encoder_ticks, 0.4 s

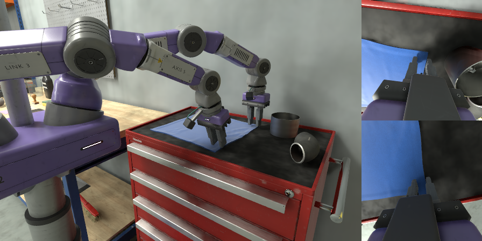R joints -49 94 21 42 -31 46 -16, 345 423 28, 3 35 -93, 100 -9 0, 24. L joints 47 59 -24 42 10 61 25, 367 685 25, 1 5 -100, 100 -10 0, 24. Torso joints 377. Camera 672 -180 328, -59 74 -32, 78 62 -2
1490,3115,2282,2528,1700,2572,1865,24,2585,2720,1776,2528,2157,2745,2331,24,377

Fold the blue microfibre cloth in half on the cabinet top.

1487,3118,2282,2522,1701,2575,1865,24,2588,2711,1777,2547,2157,2734,2323,24,377
